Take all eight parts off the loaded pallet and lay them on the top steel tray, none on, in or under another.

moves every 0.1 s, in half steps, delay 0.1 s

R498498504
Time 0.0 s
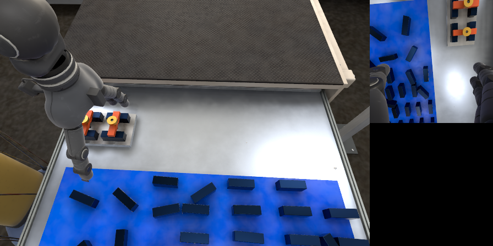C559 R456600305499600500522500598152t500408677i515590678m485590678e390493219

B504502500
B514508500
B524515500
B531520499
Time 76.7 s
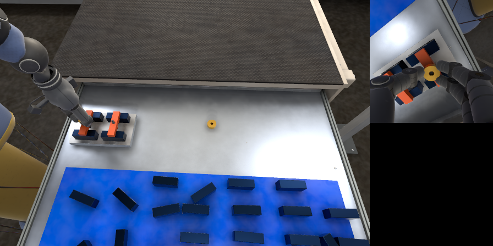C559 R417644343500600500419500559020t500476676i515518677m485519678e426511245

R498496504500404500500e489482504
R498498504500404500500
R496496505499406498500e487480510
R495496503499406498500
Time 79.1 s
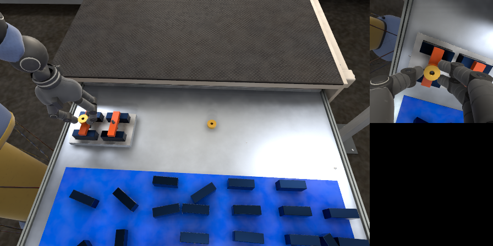C559 R417643343500600500598500519026t500474677i515521678m485522678e407484260

R498500501499500498500t500497500i500507500
Rm500505500
Rm500501500
R499498503500504500500
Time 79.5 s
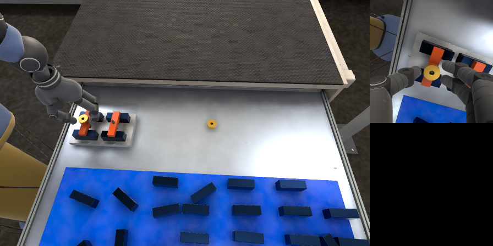C559 R417644343500600500598500519038t500469677i515529678m485530678e407484260

R498498501501536502500
R498498501499574503500
R498500501498592501500
R499500503500596500500e518520487
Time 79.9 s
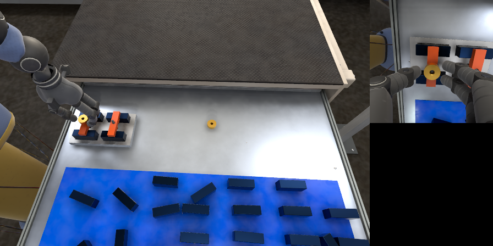C559 R417644343499600500598501482038t500469677i515529678m485530678e409487258

R498498504500594500500
R497498502500594500500
R499500503500594500500e519524484
R499500503500594500500
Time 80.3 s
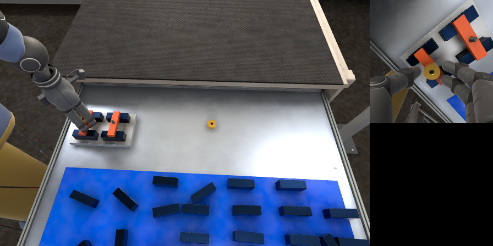C559 R417644343500600500569500428038t500469677i515529678m485530678e413491255

R498500504500596500500
R498498504500596500500e516522488
R498498501498594501500
R498498501498594501500e515520489
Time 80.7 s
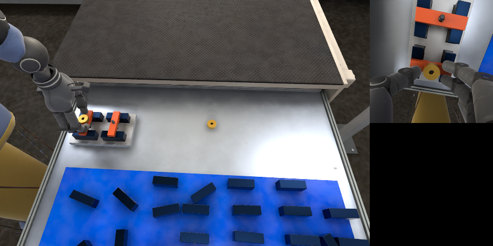C559 R417644343500600500495500400038t500469677i515529678m485530678e416496252

R499498503500596500500
R498498504500594500500e515522489
R498500501500594500500
R499498503500596500500e514522492
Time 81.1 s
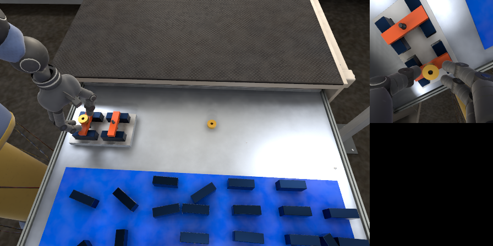C559 R417644343500600500437500422038t500469677i515529678m485530678e419500249

R498498504498594501500
R498500504498594501500
R498500501500594500500e513522490
R499498503500594500500
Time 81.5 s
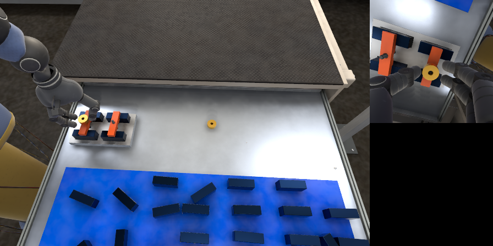C559 R417644343500600500401500484038t500469677i515529678m485530678e423505247

R499498503500596500500
R499500503500594500500e511522491
R498500501500594500500
R498498504500594500500e512520493
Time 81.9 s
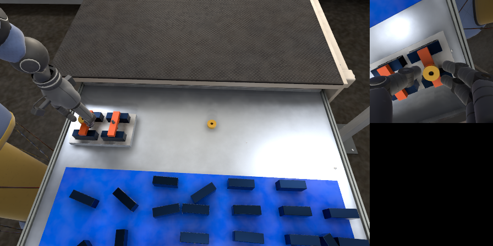C559 R417644343500600500420500560038t500469677i515529678m485530678e425510245

R498498504498596501500t500502500i500499500m500498500
R498498501498596501500t500510500i500491500m500494500e512522493
R498500501500594500500t500505500i500490500
R498498501500594500500t500505500i500496500m500494500e510520489
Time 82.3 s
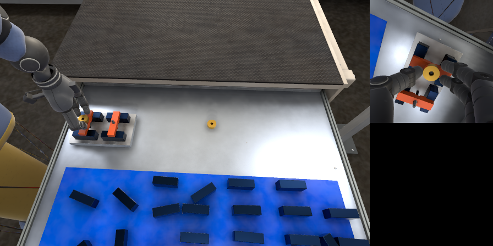C559 R417644343500600500480500598029t500474677i515525678m485526678e428514244

R498498504501596502500t500499500i500496500m500494500
R498498504500574500500t500505498i500498499m500497499
R498500504500534500500t500513496i500492498m500493497
R498500504500486500500t500520492i500488495m500489495e497494502
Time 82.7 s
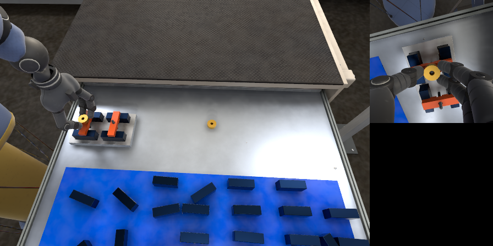C559 R417644343500600500536500593024t500475677i515521678m485522678e430518243

R499498503500440500500t500520492i500488495m500488495
R498498504499412498500t500520492i500487495m500487495
R498496504499404498500i500488496e490480506
R499496505500402500500
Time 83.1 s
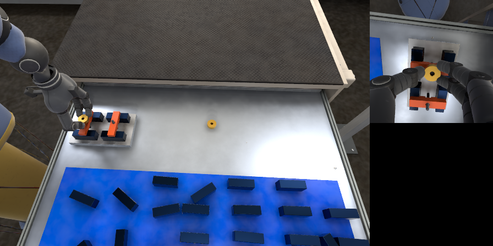C559 R417644343500600500494500600020t500477676i515519677m485520677e429516244

R499496505500402500500e489480502
R498496504500402500500
R496496505500404500500e489480504
R496496505500402500500
